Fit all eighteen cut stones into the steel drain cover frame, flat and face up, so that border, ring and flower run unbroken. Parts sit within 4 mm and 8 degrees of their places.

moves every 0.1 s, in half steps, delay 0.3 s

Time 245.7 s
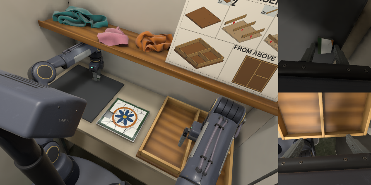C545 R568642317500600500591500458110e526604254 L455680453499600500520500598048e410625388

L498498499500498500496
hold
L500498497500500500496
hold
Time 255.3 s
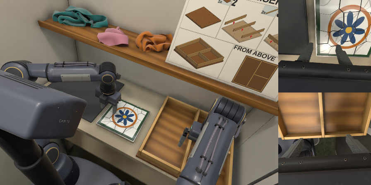C545 R569642317500600500591500458110e526604254 L482665377501600501588500452066e404609367

L521448455
L519462464
L515472473
L508484484
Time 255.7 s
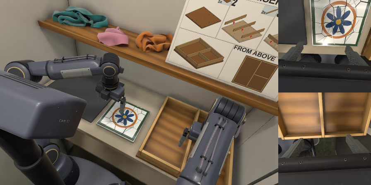C545 R569642317500600500591500458110e526604254 L485651370501600501588500452110e409608367

L503492490
hold
L498498499
hold
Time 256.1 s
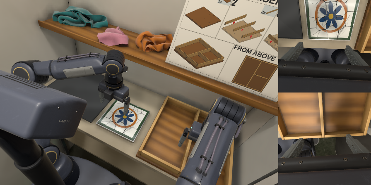C545 R569642317500600500591500458110e526604254 L489644364500600501588500452110e414607367

hold
hold
hold
hold
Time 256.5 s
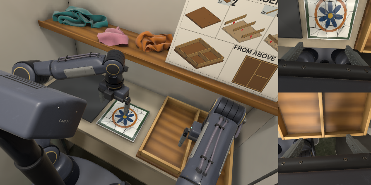C545 R569642317500600500591500458110e526604254 L489644364500600501588500452110e414607367

hold
L497500500
hold
hold
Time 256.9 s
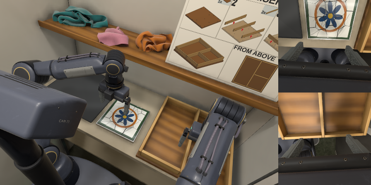C545 R569642317500600500591500458110e526604254 L489644364500600501588500452110e414607367

hold
hold
hold
hold
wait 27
done
